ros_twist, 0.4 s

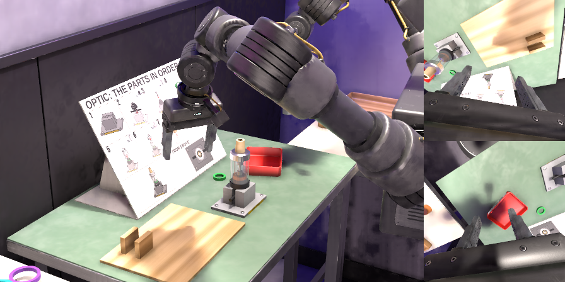R 420 -170 182, 0 1 -100, 36 93 1, 52. L 528 245 211, 21 -18 -96, 67 75 0, 84. Camera -15 1377 755, 37 -85 -39, -92 -40 0

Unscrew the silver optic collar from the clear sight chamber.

right_twist: {linear: {x: 0.032, y: -0.044, z: -0.008}, angular: {x: -0.02, y: 0.00, z: -0.25}}
right_gripper: {position: 0.052}
left_twist: {linear: {x: -0.027, y: -0.179, z: -0.063}, angular: {x: -0.51, y: -0.26, z: -1.49}}
left_gripper: {position: 0.084}
